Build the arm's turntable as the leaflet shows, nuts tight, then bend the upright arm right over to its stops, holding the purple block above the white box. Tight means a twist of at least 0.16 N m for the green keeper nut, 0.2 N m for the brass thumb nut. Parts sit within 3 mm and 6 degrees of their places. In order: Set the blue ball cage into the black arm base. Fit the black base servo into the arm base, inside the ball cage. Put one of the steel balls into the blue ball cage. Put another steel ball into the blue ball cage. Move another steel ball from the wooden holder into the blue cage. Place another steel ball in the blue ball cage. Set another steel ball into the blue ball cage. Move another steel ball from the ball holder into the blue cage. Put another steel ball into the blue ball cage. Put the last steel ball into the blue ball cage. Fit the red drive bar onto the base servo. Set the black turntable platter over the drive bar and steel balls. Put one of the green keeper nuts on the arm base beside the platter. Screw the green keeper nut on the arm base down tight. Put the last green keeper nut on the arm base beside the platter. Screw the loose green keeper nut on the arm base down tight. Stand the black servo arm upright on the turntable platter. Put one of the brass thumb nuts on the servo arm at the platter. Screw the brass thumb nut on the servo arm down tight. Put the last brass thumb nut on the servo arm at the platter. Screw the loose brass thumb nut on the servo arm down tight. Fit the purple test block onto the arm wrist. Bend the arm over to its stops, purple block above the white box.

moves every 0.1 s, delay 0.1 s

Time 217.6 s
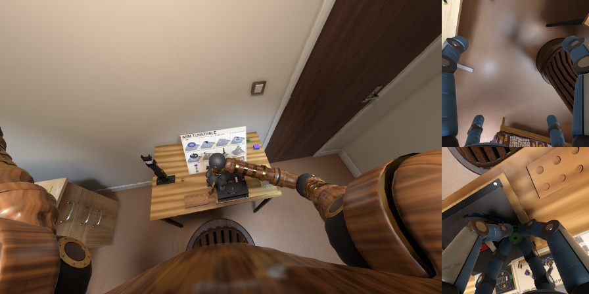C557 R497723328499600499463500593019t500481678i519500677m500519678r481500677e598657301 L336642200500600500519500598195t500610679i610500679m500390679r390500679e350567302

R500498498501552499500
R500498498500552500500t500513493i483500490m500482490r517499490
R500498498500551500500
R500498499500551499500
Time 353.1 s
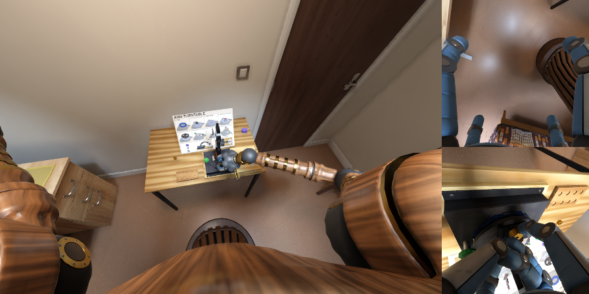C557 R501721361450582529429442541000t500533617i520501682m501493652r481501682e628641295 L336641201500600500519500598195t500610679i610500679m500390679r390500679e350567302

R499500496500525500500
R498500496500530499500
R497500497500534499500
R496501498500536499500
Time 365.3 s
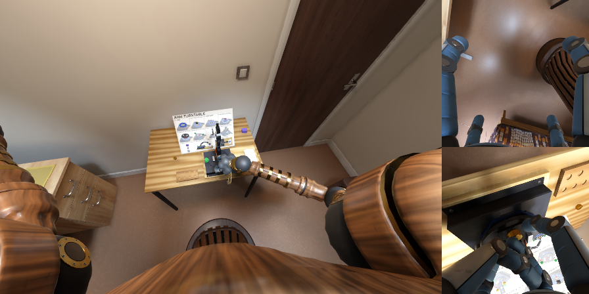C557 R501721361458582538438443554000t500533616i529500679m500493651r471500679e621652284 L336641201500600500519500598195t500610679i610500679m500390679r390500679e350567302

R502498501500479502500t500501505e517468535
R502498501
Rt500501505
Rt500501502
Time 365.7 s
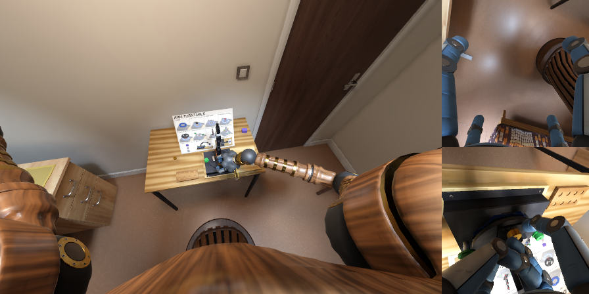C557 R501721361449582527427442538000t500533617i529500679m500493651r471500679e628640296 L336642201500600500519500598195t500610679i610500679m500390679r390500679e350567302

Ri498500500r502500500
Ri493500500r507500500
Rt500501503
Rt500501504i493500500r507500500
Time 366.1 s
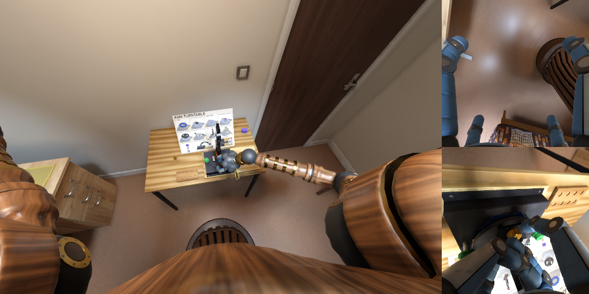C557 R501721361449582527428442538000t500533617i526500680m500493651r474500680e628640296 L336642201500600500519500598195t500610679i610500679m500390679r390500679e350567302

Rt500501505i493500500r507500500
Ri492500499r508500499
Ri491500497r508499498
Ri489501496r510499497
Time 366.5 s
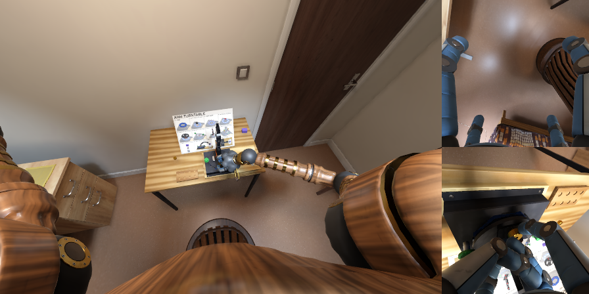C557 R501721361449582527428442538000t500533617i520500681m500493651r480501681e628640296 L336642201500600500519500598195t500610679i610500679m500390679r390500679e350567302

Rt500501502i489501495r511498496
hold
Ri489500495
Rt500501503r510499495
Rt500501504
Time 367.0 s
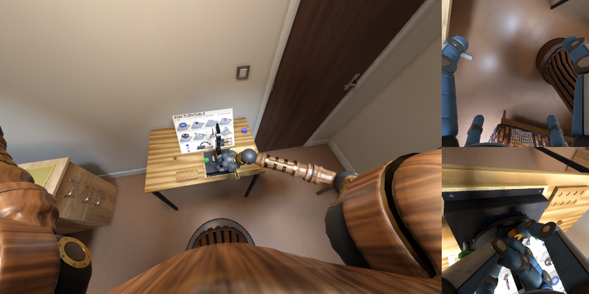C557 R501721361449582527428442538000t500533617i520500681m500493651r480500681e628640296 L336642201500600500519500598195t500610679i610500679m500390679r390500679e350567302

hold
R501500499500505500500
R500500498500512500500
R499500496500521500500
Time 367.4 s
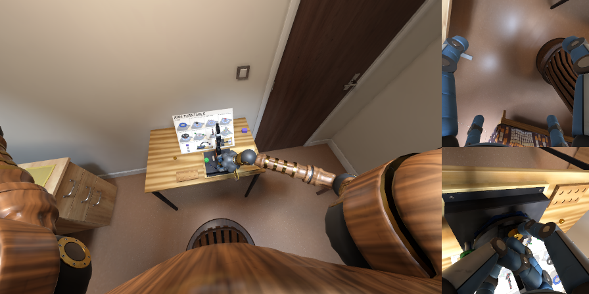C557 R501721361451582531431442544000t500533617i519500681m500493651r480501681e626644291 L336641201500600500519500598195t500610679i610500679m500390679r390500679e350567302

R498500496500528500500
R497500497500533500500
R497500497500536499500
R496500498500539499500
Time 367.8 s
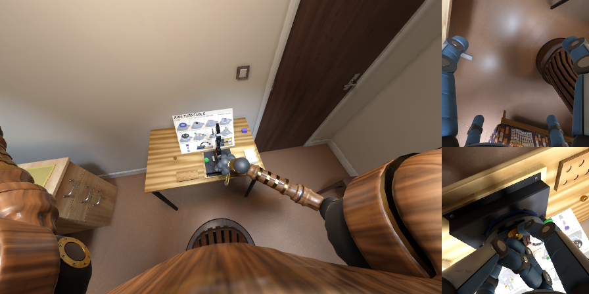C557 R501721360466582547454443567000t500533617i519500681m500493651r480502681e616658276 L336642201500600500519500598195t500610679i610500679m500390679r390500679e350567302

R495499499500542499500e441529482
R495499500500543499500e444520502
R496500500501539499500e448515509
R497499500501534499500e446513502
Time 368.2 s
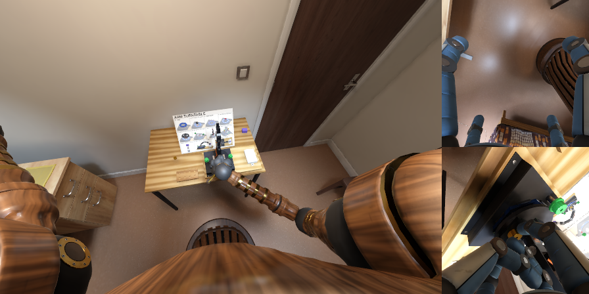C557 R500721361503582557505443582000t500533617i519499681m500493651r480502681e588671269 L336642201500600500519500598195t500610679i610500679m500390679r390500679e351567303

R498499500500531499500
R498500499500527499500
R498499499501523499500
R499499500501522499500
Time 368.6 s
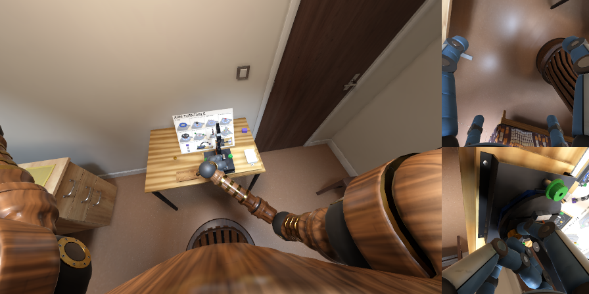C557 R500721361523582552534443575000t500533617i519499681m500493651r480501681e570675264 L336642201500600500519500598195t500610679i610500679m500390679r390500679e351567302

R499500500500521499500
R499500500500520500500e436496476
R499500500501516500500
R500500498501509499500
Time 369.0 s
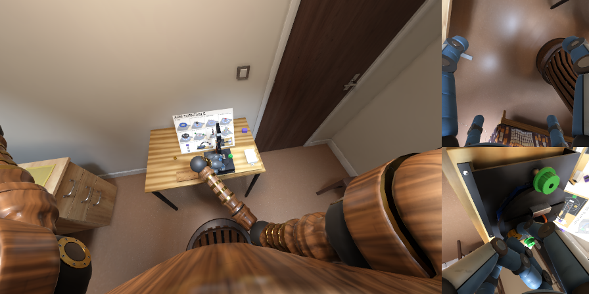C557 R499721361538583541556444560000t500533616i519499681m500493651r480501681e541674254 L336641201500600500519500598195t500610679i610500679m500390679r390500679e351567303

hold
hold
hold
Rt500501502i507500500r493500501
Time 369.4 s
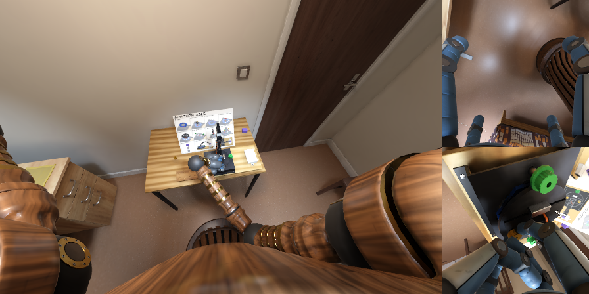C557 R499721361540582541557443558000t500533617i519499681m500493651r480501681e538674253 L336641201500600500519500598195t500610679i610500679m500390679r390500679e351567303

Rr493500500
Rt500501503i507500500r493500500
Rt500501504i507501500r495500500
Rt500501505r497499499
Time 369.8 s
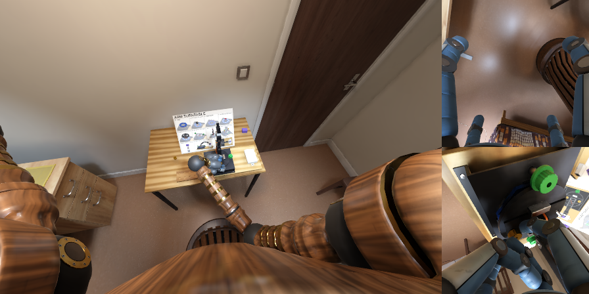C557 R499721361540582541557442558000t500533617i526499680m500493651r472501681e539674253 L336641201500600500519500598195t500610679i610500679m500390679r390500679e351567302

Ri503501499r498499499
Rr499499498
hold
Rt500501502i501500500
hold
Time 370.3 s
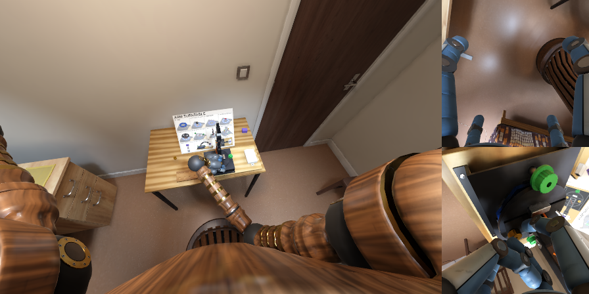C557 R499721361540582541557442558000t500533617i529500679m500493651r471500679e538674253 L336641201500600500519500598195t500610679i610500679m500390679r390500679e351567302

hold
R502500498500492500500t500501503r499500500
R503499498500484500500t500501504
R504499499500480501500t500501505
R504499499500479501500e560500526
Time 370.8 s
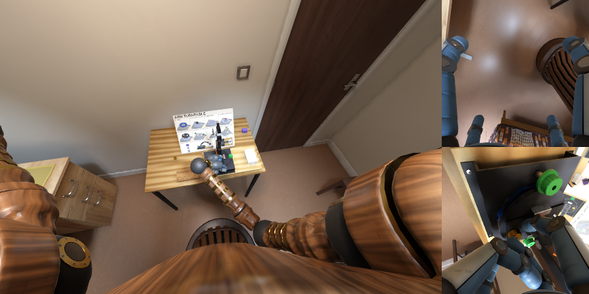C557 R500721361534582547548442566000t500533616i530500679m500493651r470500679e549675256 L336641201500600500519500598195t500610679i610500679m500390679r390500679e352567303

R505499499500478500500e551497517
R504500498499477500500e544495508
R503500497499476500500t500501502e542494504
R504500497499472501500
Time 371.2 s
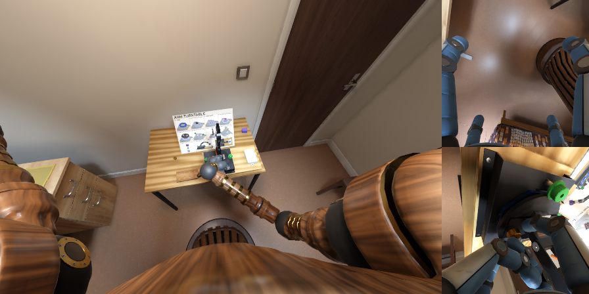C557 R500721361514581556519442579000t500533617i530500679m500493651r470500679e578673265 L336642201500600500519500598195t500610679i610500679m500390679r390500679e351567302

R506500498499468501500e560484516
R507500500499465501500t500501503e555483508
R506500500499462501500t500501504e550482502
R506499500500460501500t500501505e553475513
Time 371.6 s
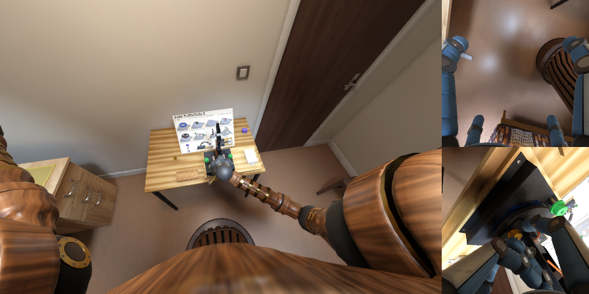C557 R500721361485582555477443579000t500533617i530500679m500493651r470500679e601666269 L336641201500600500519500598195t500610679i610500679m500390679r390500679e351567302

R505499501500461501500e553467529
R504499502499465501500
R504499503499467501500
R504499503500469501500t500501502
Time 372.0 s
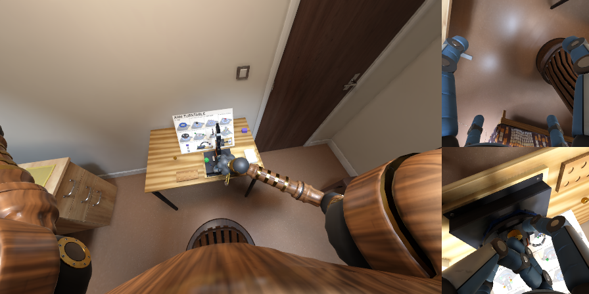C557 R501721361462582542443443560000t500533617i530500679m500493652r470500679e617656280 L336641201500600500519500598195t500610679i610500679m500390679r390500679e351567302

R504498503500472501500
R502497502500481501500
Rt500501503
R501498499499498501500t500501504
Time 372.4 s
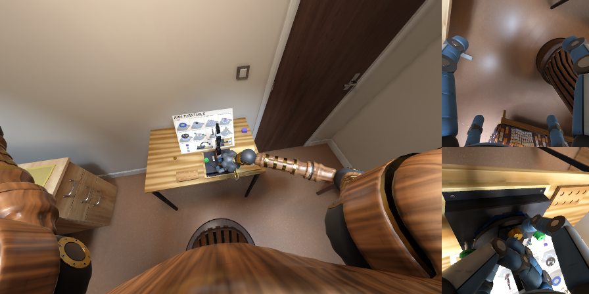C557 R501721361450582527427443538000t500533617i530500679m500493651r470500679e628637300 L335641200500600500519500598195t500610679i610500679m500390679r390500679e350567302

Rt500501505
hold
Ri493500500r507500500
hold
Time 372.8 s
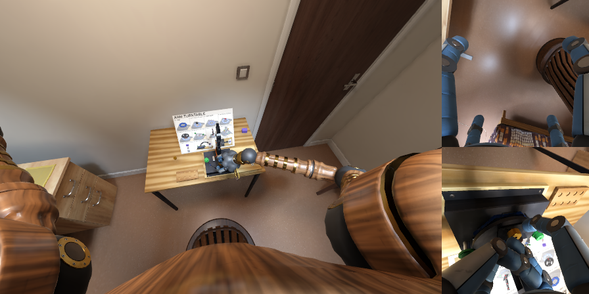C557 R501721361449582526427443538000t500533617i529500679m500493652r471500679e629637301 L336642201500600500519500598195t500610679i610500679m500390679r390500679e350567302

Rt500501502i493500500r507500500
R501500499i493500500r507500500
Ri493500499r507500500
Rt500501503i491500498r508500498
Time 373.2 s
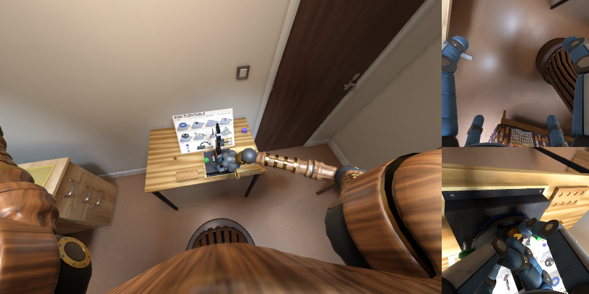C557 R501721361449582526427443538000t500533617i521500680m500493651r479500680e629637301 L336642201500600500519500598195t500610679i610500679m500390679r390500679e350567302

Rt500501504i490501497r509499497
Rt500501505i490501496r511499496
Ri489500495
hold
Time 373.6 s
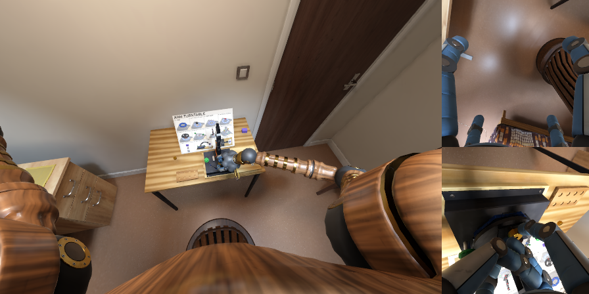C557 R501721361449582526427443538000t500534617i519500681m500493651r480501681e629637301 L336642201500600500519500598195t500610679i610500679m500390679r390500679e350567302

hold
Rt500501502
hold
hold
R500500498500507500500
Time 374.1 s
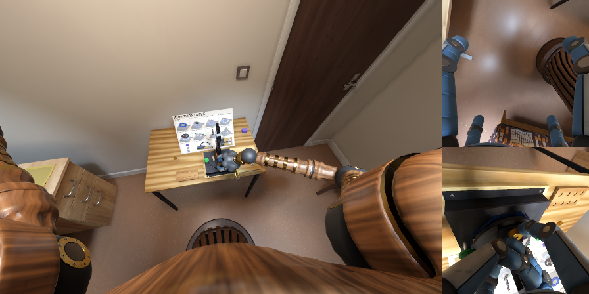C557 R501721361449582526427443538000t500533617i519500681m500493651r480501681e629637301 L336642201500600500519500598195t500610679i610500679m500390679r390500679e350567302

R499500497500515500500
R499501496500523500500e482535463
R498501497501529500500
R498500497501533500500
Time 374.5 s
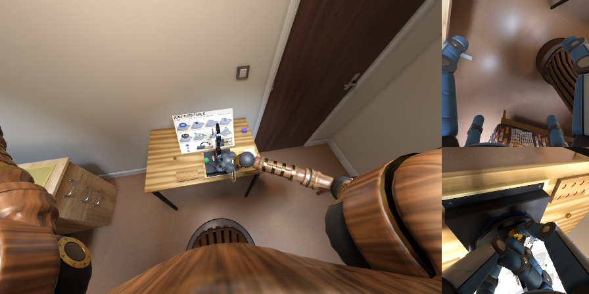C557 R501721361457582538439443555000t500533616i519500681m500493651r480502681e622651285 L336641201500600500519500598195t500610679i610500679m500390679r390500679e350567302

R497500497500535500500e453542458
R496500498500536499500e454530480
R496500499500536499500e457520501
R497500499500536499500e457517508
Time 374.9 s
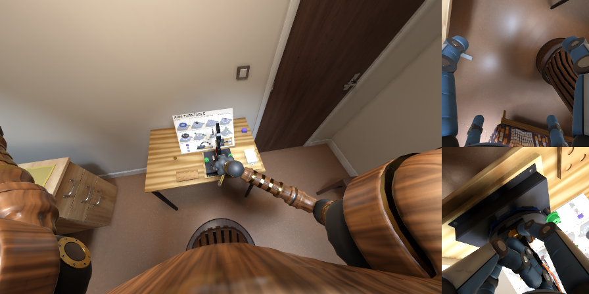C557 R500721361481582554474443578000t500533617i519499681m500493651r480502681e604664275 L336642201500600500519500598195t500610679i610500679m500390679r390500679e351567303

R497500500501534499500
R497500500501532499500
R497500499500531499500
R498500499500528499500
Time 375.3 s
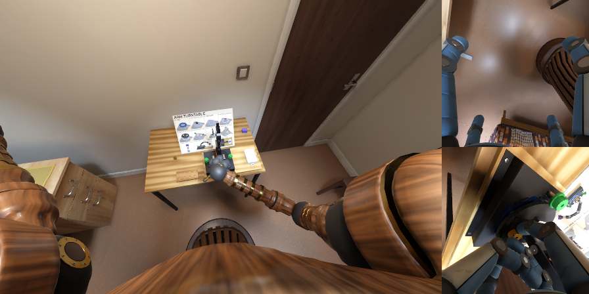C557 R500721361506582557510443582000t500533616i519499680m500493651r480501681e588670272 L336641201500600500519500598195t500610679i610500679m500390679r390500679e351567302

R498500500501523499500
R499500501501520500500e453506484
R500500500501519500500
R500500500501518499500
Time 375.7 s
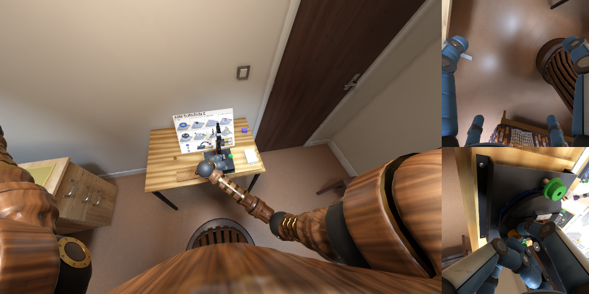C557 R499721361526582551538443573000t500533617i519499680m500493651r480501682e565675264 L336641201500600500519500598195t500610679i610500679m500390679r390500679e351567303

R500500500500517499500
R500500499500516500500
R500500499501511500500
R501500500
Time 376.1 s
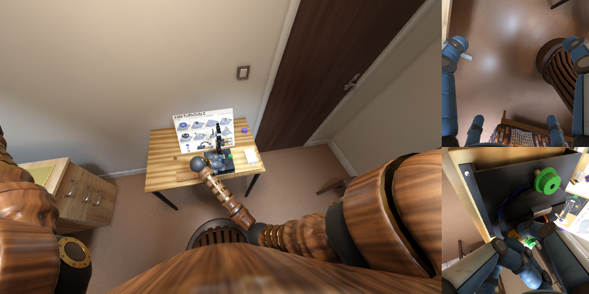C557 R499721361538583542555444561000t500533616i519499680m500493651r480501681e541674253 L336641201500600500519500598195t500610679i610500679m500390679r390500679e351567303

R502500500501501499500
hold
hold
hold
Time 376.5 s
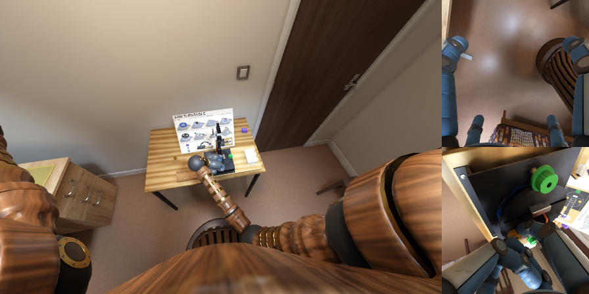C557 R499721361540582541557443559000t500533617i519499680m500493651r480501681e537673252 L336641201500600500519500598195t500610679i610500679m500390679r390500679e351567303

Rt500501502i507500500r493500500
hold
Rt500501503i507500500r493500500
Rt500501504i507500500r495500500
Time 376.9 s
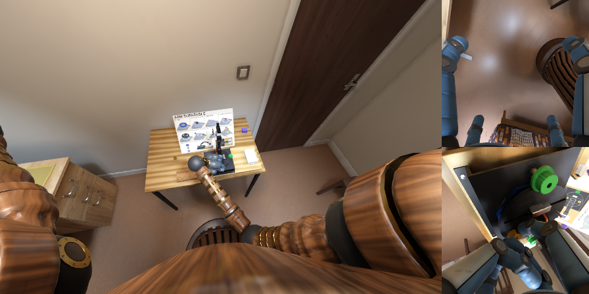C557 R499721361540582541557443559000t500533617i522499680m500493651r476501681e537673252 L336641201500600500519500598195t500610679i610500679m500390679r390500679e351567303

Rt500501505r497499499
Rr498499498
Ri502501499
hold
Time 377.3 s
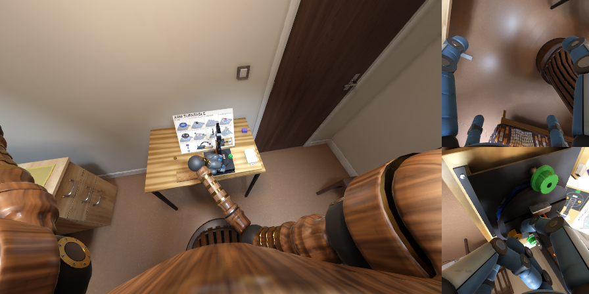C557 R499721361540582541557443558000t500533617i529499680m500493651r471501680e537673252 L336641201500600500519500598195t500610679i610500679m500390679r390500679e351567302

Rt500501502
hold
hold
R502500498500494500500t500501503
R503500498500487500500t500501504
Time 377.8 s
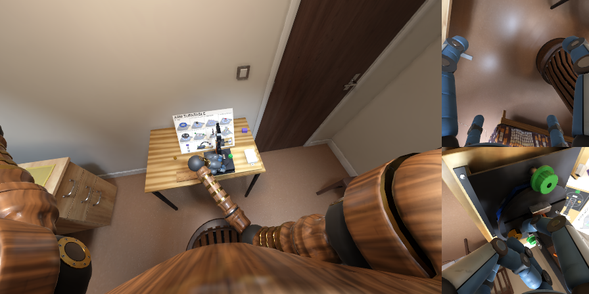C557 R499721361540582541557443559000t500533617i530500679m500493651r471501679e537673252 L336641201500600500519500598195t500610679i610500679m500390679r390500679e351567302

R504499499501484501500t500501505
R503498500500483501500e558501531
R504499499499481500500e551497525
R504500498499481500500e545496516
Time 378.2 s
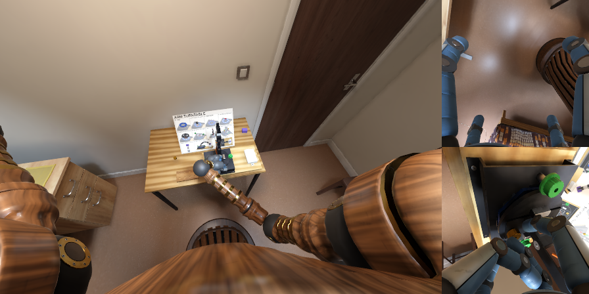C557 R499721361529581551540442571000t500533617i530500679m500493651r471501679e560675262 L336641201500600500519500598195t500610679i610500679m500390679r390500679e351567302

R504500497499480501500t500501502e540495509
R503500498499479501500e536495503
R505500498499474500500e541493500
R505500499499468500500t500501503e551488503
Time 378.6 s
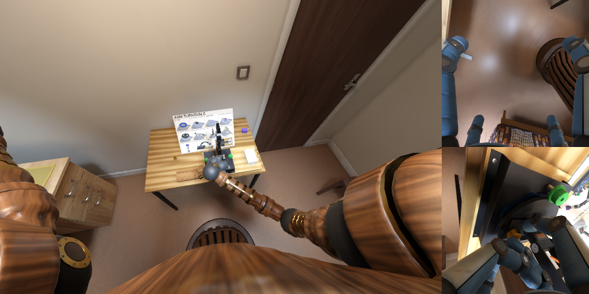C557 R500721361508581557511442581000t500533617i530500679m500493651r471501679e584672268 L336641201500600500519500598195t500610679i610500679m500390679r390500679e351567302

R506500499499464501500t500501504e552485499
R507500500499461501500t500501505e553481502
R507500500500460501500e557474517
R505499501500461501500e556467533
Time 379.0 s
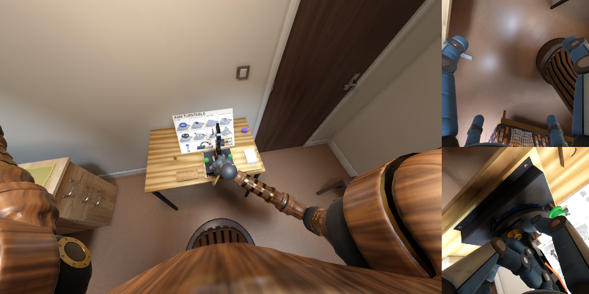C557 R500721361477582553465443574000t500533617i530500679m500493651r470501679e607664271 L336641201500600500519500598195t500610679i610500679m500390679r390500679e351567303

R504499502499464501500e549461542
R504499503499466501500t500501502
R504499503500468501500
R504498503500472502500
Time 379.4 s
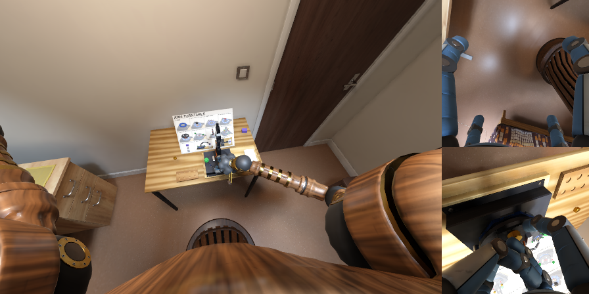C557 R501722361457582537436443552000t500533617i530500679m500493651r470501679e621651285 L336642201500600500519500598195t500610679i610500679m500390679r390500679e351567302

R503497503499483502500t500501503
Rt500501504
Rt500501505
R501499499
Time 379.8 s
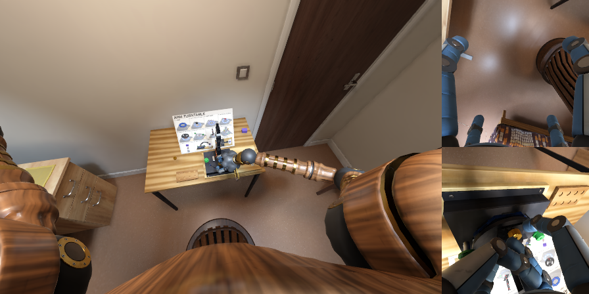C557 R501721361449582527428443538000t500533616i530500679m500493651r470501679e628638299 L336642200500600500519500598195t500610679i610500679m500390679r390500679e350567302

Ri493500500r507499500
hold
Rt500501502i493500500r507500500
Ri493500500r507500500
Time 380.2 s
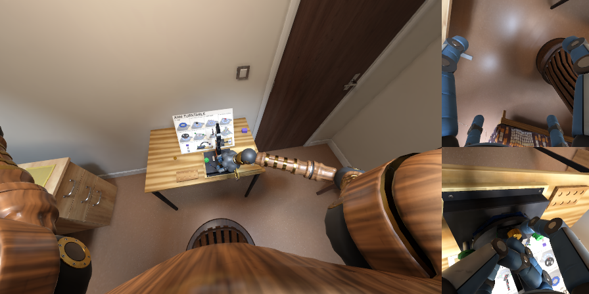C557 R501721361449582527428443538000t500533617i525500679m500493651r476500679e628638300 L336642201500600500519500598195t500610679i610500679m500390679r390500679e350567302

Ri493500500r507500499
Rt500501503i492500499r508500498
Rt500501504i491499498r509500498
Rt500501505i490499497r509500497
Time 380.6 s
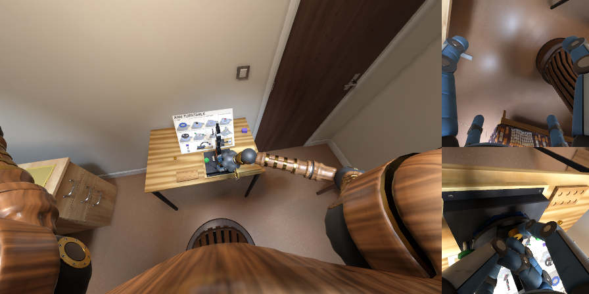C557 R501721361449582527428442538000t500533617i520500681m500493651r480500681e629638300 L336642201500600500519500598195t500610679i610500679m500390679r390500679e350567302

Ri489499496r511500496
hold
hold
R500500498500507500500t500501502
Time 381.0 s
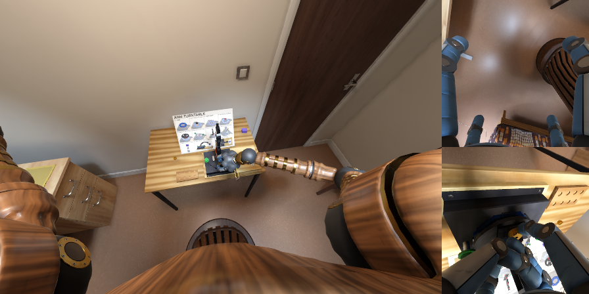C557 R501721361449582527428442538000t500533617i519500681m500493652r480500681e629637300 L336642201500600500519500598195t500610679i610500679m500390679r390500679e350567302

R499500497500516500500
R499501496500524500500e479539460
R498500496501530500500e469543455
R498500497501534499500
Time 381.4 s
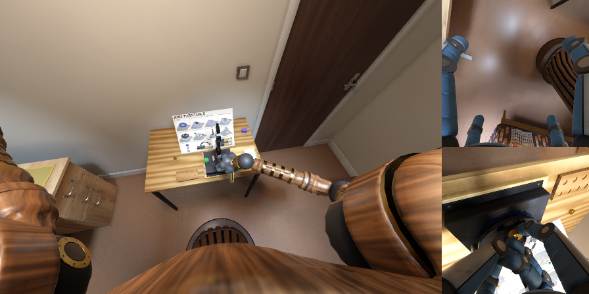C557 R501721361460582541444442559000t500533617i519500681m500493651r480502682e621652283 L336641201500600500519500598195t500610679i610500679m500390679r390500679e350567302

R497500498500536499500e451540461
R496500498500536499500e454528483
R496500498500536499500e458519503
R496500499501536499500e455517506
